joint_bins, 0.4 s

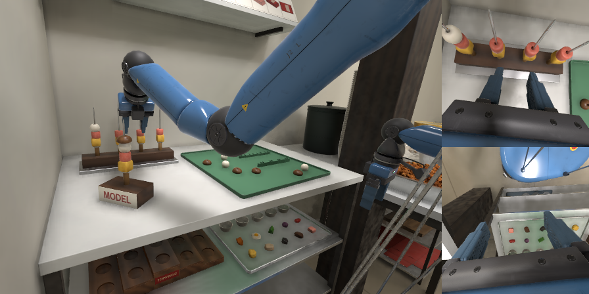R joints 5 -44 141 0 -94 -5, 192 -224 817, 7 0 -100, 0 100 0, 94. L joints 15 36 83 14 -86 157, 727 331 984, 57 -11 -82, -19 -98 -1, 42. Torso joints 657. Camera -2 560 1129, 75 -61 -26, -62 -78 6

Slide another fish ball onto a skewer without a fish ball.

127 128 128 128 128 128 255 107 101 162 129 119 128 114 128
